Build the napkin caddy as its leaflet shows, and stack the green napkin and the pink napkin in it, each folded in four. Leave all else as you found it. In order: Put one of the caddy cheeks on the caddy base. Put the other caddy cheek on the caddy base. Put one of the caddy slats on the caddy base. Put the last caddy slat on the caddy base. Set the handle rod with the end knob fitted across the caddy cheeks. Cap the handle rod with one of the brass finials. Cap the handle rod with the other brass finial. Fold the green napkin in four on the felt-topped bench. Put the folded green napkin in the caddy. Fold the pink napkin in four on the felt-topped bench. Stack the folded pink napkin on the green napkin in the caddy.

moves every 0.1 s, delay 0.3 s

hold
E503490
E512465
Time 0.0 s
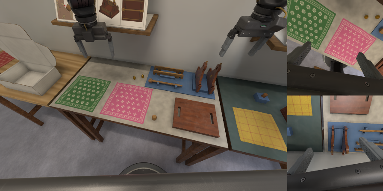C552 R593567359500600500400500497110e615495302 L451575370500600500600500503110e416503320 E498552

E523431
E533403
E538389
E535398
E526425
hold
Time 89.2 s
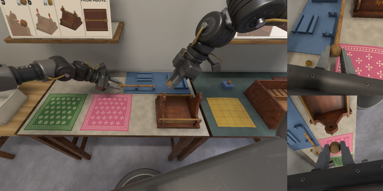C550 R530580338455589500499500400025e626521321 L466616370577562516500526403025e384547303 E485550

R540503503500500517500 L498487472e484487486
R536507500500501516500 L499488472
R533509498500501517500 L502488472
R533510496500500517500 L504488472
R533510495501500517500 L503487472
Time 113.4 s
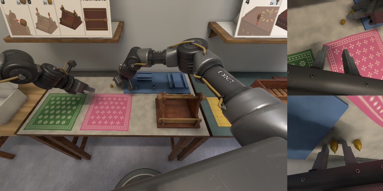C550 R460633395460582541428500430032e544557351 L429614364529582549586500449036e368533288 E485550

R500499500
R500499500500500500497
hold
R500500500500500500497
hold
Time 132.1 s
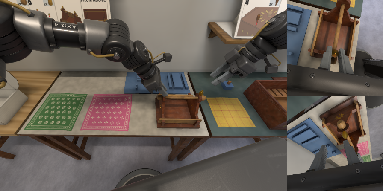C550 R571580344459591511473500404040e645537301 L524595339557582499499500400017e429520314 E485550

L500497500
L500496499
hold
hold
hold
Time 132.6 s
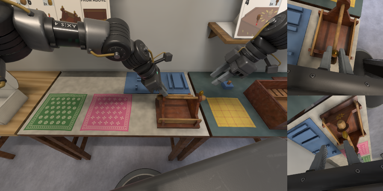C550 R571580344459591511473500404040e645537300 L524594339557582499499500400017e429519313 E485550

L500500500
L500501500
L499502500
L499502500
hold
L500499500500500500519
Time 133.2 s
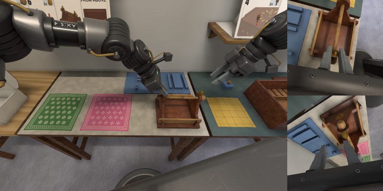C550 R571580344459591511473500404040e645537300 L524594339557582499499500400017e429519313 E485550

hold
hold
hold
hold
hold
hold
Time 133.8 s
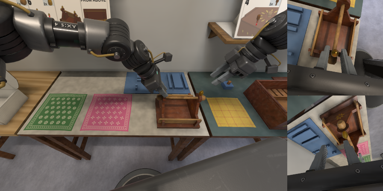C550 R571580344459591511473500404040e645537300 L524594339557582499499500400034e429519313 E485550

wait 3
L499499500
L496496500
L494493500
L492489499
L490486499
L489485499
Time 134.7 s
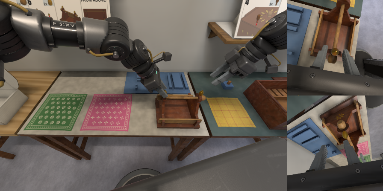C550 R571580344459591511473500404040e645537300 L523594339557582499499500400036e428519313 E485550

R499500500 L489487499
R494500501500499500500 L487489499500499500500e488490494
R488500501500498500500 L483491498e485489493
R479498502500497500500e492487511 L474494496500497501500
R471497502500496500503e488482515 L465497495500496502500
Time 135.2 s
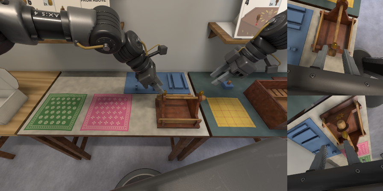C550 R571580344459591511473500404040e644536301 L518587339557582500499500400036e422514311 E485550

R465495502500494500500e483480520 L458500494500494502500
R462496502500493500500e481482523 L454501493499494502500
R461497503500494501495e478484524 L453502493499494503500
R460497504500494501494e475483525 L453503493499494503503
R460497504500494500500 L452504492500493503500
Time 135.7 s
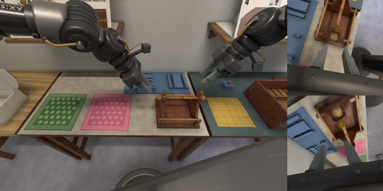C550 R559579345459591508480500402043e640530307 L503585337555583504506500400036e411511307 E485550

R460496504500493500500 L451504492500493503500
R460497502500493501500 L451504491499493503496
R461499501500494501500 L452503490499494503500
R462501499500494500500 L453501490499494503500e467497473
R462501498501494500497 L453500492500494503500e469496472
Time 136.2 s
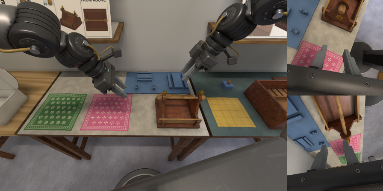C550 R539578347458591503491500400037e627522320 L479587333551586509518500402039e392509298 E485550

R462504498501494500507 L452501492499494503500e469498471
R462505498500494501500 L452503491499494502500e470502471
R462507497500494501500 L453505492499495502500
R461507497500494501500 L453505494499496503503
R463507497500495500500e465496515 L453505495499497503500
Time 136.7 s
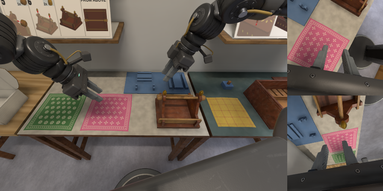C550 R520579347458591499502500400034e611517331 L455588329546588514528500404035e376509285 E485550

R467507497500495500500 L454504495499497503500
R475504497500496500503 L458502494499497502495
R484502497 L466500495499498502500e487501480
R493500498500499501495 L477500497e493499487
L487500499500499501500
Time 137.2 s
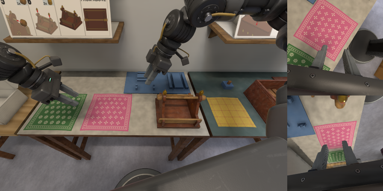C550 R501582345458591495512500401037e592515340 L430590325541590515535500406034e361513268 E485550

L494500499500499501500
L497500500
R500500500
hold
hold
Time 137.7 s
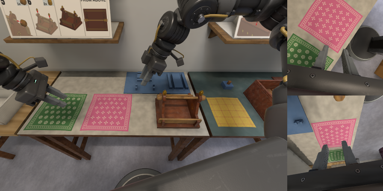C550 R499583345458590494513500401032e590516341 L423590324539591516537500407033e358513264 E485550

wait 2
R500499500
R500495500e499493500 L500495500e500494500
R500486500e499485500 L500486500e500486500
R500478500e499478500 L501478500e500478500
R500475499e499476500 L501475499e500476499
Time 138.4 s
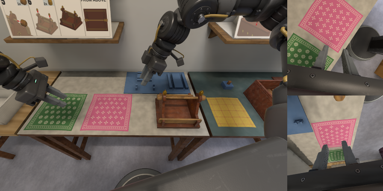C550 R499583345458590494513500401032e590516341 L423590324539591515537500407033e358513264 E485550

R500476499e499476500 L500476499e500476499
R500481500e499480501 L500481500e500480500
R500490500 L500489500e500488501
L500497500
hold
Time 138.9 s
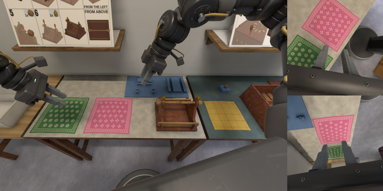C550 R499582345458590494513500401032e590516341 L423589324539591516537500407033e358514264 E485550

hold
hold
hold
B497500500
B487500500
B472500500
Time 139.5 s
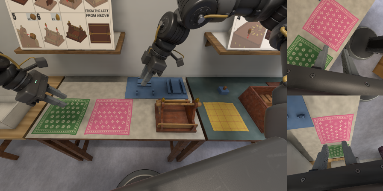C550 R499583345458590494513500401032e590516341 L423590324539591515537500407033e358513264 E485550

R501498496501500500500 B457500500
B448500500
B445500500
R501499499 B449500501
B460500501
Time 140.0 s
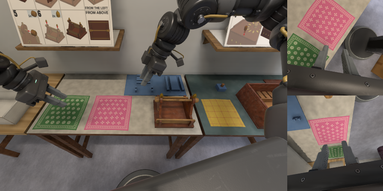C550 R499583345458590494513500401032e591515337 L423590324539591515536500407033e359513260 E485550

R499502505 B476500500
B492500501
B499500507
B501500516
B500500526
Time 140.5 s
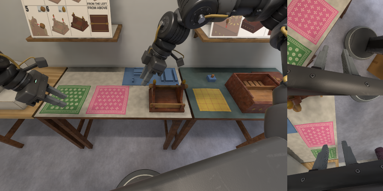C550 R499582345458590495513501401032e590516342 L423590325539591516537501407033e358513265 E485550

B500500535
L499499497 B500500543
R499500499 B500500552
R498501501 B500500559
L499500500 B500500565
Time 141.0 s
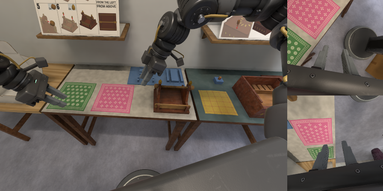C550 R499583345458590495513500401032e590516341 L423590324539591515537500407033e358513264 E485550

B500500571
L499499498 B500500576
B500500581
B500500584
B500500586
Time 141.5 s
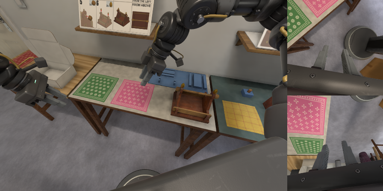C550 R498583345458590495513500401032e586516343 L422590324539591515537500407033e357513259 E485550

L500500499 B500500587
R499499499 B500500587
B500500586
B500500583
B500500582
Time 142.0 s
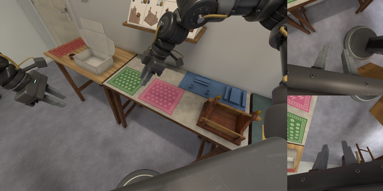C550 R498583345458590495513500401032e586515344 L422590324539591515537500407033e357513258 E485550

R501500500 B500500576
B500500571
B500500566
B500500559
B500500552
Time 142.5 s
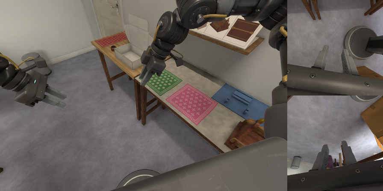C550 R498583345458591495513500401032e590515341 L422590324539591516537500407033e358513263 E485550

R501500500 L501500501 B500500544
B500500535
R502500500 B500500526
B500500517
R502500500 L502499501
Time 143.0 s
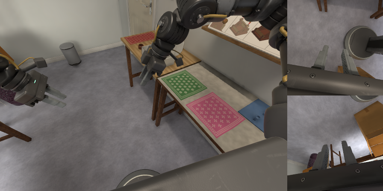C550 R498583345458591495513500401032e588516342 L422590324539591516537500407033e358513262 E485550

B505500501
B514500499
L500501501 B525500499
B535500499
B545500499
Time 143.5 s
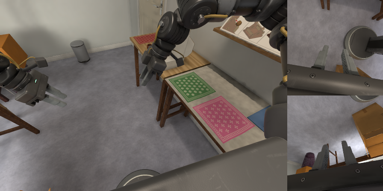C550 R499583345458591495513500401032e590516342 L423590325539591516537500407033e358513264 E485550

B553500499
R500500501 B560500499
B565500499
B569500499
B572500499
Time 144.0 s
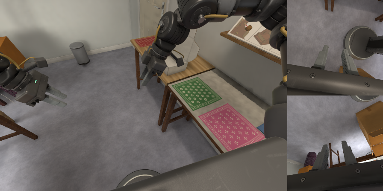C550 R499583345458590495513500401032e589516345 L423590324539591516537500407033e357513267 E485550

B572500499
B570500499
B566500499
B560500499
B554500499
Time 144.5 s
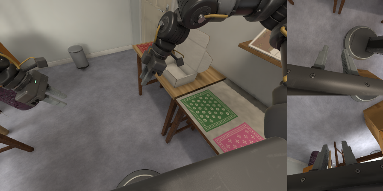C550 R499583345458590495513500401032e589516344 L423590324539591515537500407033e357513267 E485550

B545500500
B536500500
B526500500
B515500500
B505500499
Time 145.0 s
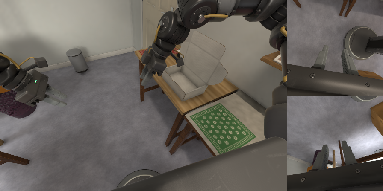C550 R499583345458590494513500401032e590516342 L423590324539591515536500407033e358513265 E485550

B500500494
B499500486
B500500478
R501501502 L501500502 B500500470
B500500463
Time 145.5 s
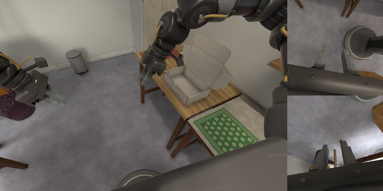C550 R499583345458591495513500401032e591516341 L423590324539591516536500407033e359513265 E485550

R502500500 L502500501 B500500455
B500500448
B500500442
B500500436
B500500431
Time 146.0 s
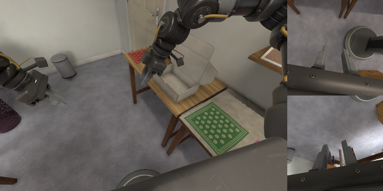C550 R499583345458591495513500401032e590516341 L423590324539591515537500407033e359513264 E485550

R501500500 L501499500 B500500427
B500500422
B500500419
B500500416
B500500412
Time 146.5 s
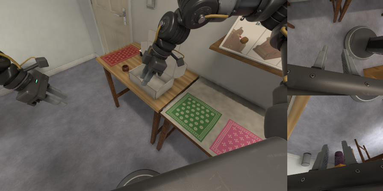C550 R499583345458591495513500401032e591516341 L423590324539591515537500407033e359513264 E485550

B500500413
R501499499 B500500412
B500500413
B500500412
B500500414
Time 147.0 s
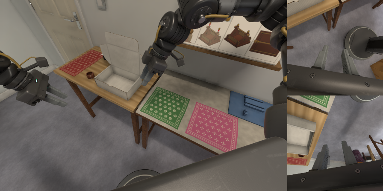C550 R499583345458590495513500401032e590516341 L423590325539591515536500407033e359513264 E485550

B500500415
B500500419
B500500424
B500500427
B500500432
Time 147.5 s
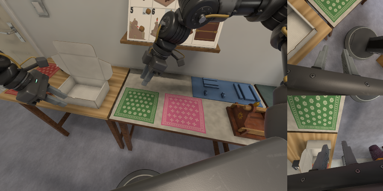C550 R499583345458590495513500401032e594516338 L423590325539591515536500407033e360513268 E485550

B500500437
R499500500 B500500444
B500500450
L499500499 B500500457
B500500463
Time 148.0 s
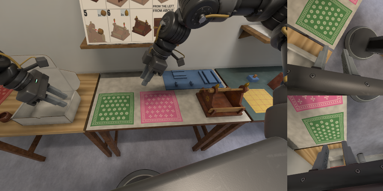C550 R499583345458590495513500401032e591516341 L423590325539591515536500407033e358513264 E485550

B500500472
B500500479
R499500499 L499500499 B500500488
R498500499
hold
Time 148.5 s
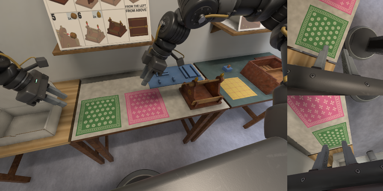C550 R499583345458590495513500401032e590516341 L423590324539591515537500407033e358513264 E485550

hold
hold
hold
E503500
E520500
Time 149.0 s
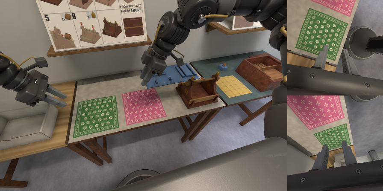C550 R499583345458590495513500401032e590516341 L423590324539591516537500407033e359513264 E485550

E543500
E561500
E558500
hold
hold
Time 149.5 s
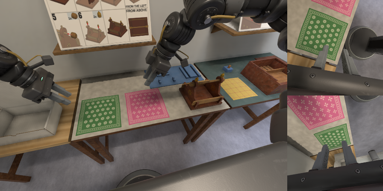C550 R505583345457590497507500400032e596516335 L428590329540591513531500405033e360513272 E488550

hold
hold
hold
hold
hold
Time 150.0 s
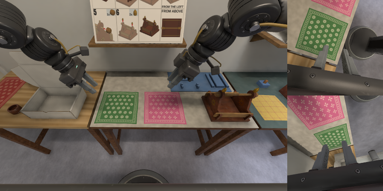C550 R527583341458590506487500401032e614516314 L448590341542591505511500401033e370513300 E500550

R498503502 L499500500500502501500
R496507503 L499501501501504501500
R494511505 L499503502502507502500
R493513506500499501500 L500505503503510503500
R492513507 L500506503504514504500
R492513506 L500507504504517505500
R492513506500500501500 L499508504505519506500
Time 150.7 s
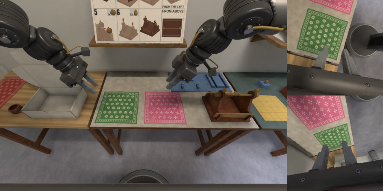C550 R525586343458590506487500401032e612518316 L448591342540592503502503400033e372512301 E500550

R492514507 L499508505505519506500
R492514507500500501500 L499508504505519506500
R492513507501499501500 L499507504505519505500e515492508
R491512507 L498508504506519505500
R491512507 L498507505506520506500
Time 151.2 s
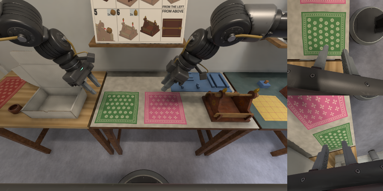C550 R521593346456590505488500401032e609523320 L448595344531595499470509405033e379511306 E500550

R491512507500500501500 L497507505505520506500
R492513506 L498507506505519506500e512500509
R493514506 L498508506505519506500e509505509
R492513506500499501500 L498508505505519506500
R491513506 L498508505505520506500
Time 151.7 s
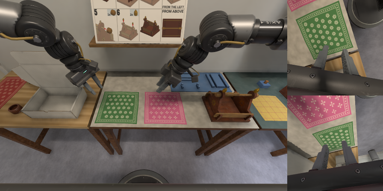C550 R517600350455589505489500401032e605528324 L447599347522598499439513422033e385508310 E500550

R491512506 L499508506506520506500
R492513507 L499507506506519506500
R492513508501500501500e491506505 L499507506505519506500
R491513507 L499507506505519505500e508506508
R491513507 L499508506505520505500e506508508
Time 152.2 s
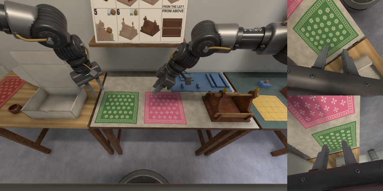C550 R512606353454589505490500401032e600532327 L446603349512599503415511448033e391508314 E500550

R490512507 L499508506505519505500e506505506
R490511508500501501500 L498507506506519506500e509500505
R491511508 L499507506506519506500
R492511509 L500507506505520506500
R491510509 L499507507503520505500
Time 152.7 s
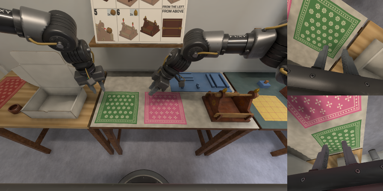C550 R508612357453588505490500401032e597535329 L446606352505600507403507476033e394510317 E500550

R490510509 L498508507500520505500
R490510508500501501500 L497509508498519505500e507510508
R491511508 L497510508497520505500e507513509
R491511509 L497511507497520505500
R490510509 L498511507497520505500
